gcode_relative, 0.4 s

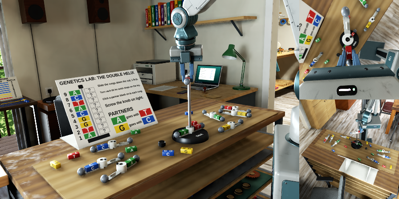R 469 -114 258, 5 -24 -97, -98 -21 0, 17. Camera 182 803 401, 43 -88 -22, -90 -43 -6

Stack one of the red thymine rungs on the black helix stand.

G91 G1 X-0.1 Y0.1 Z-5.5 A0.1 B-0.4 C0.0 S0.3
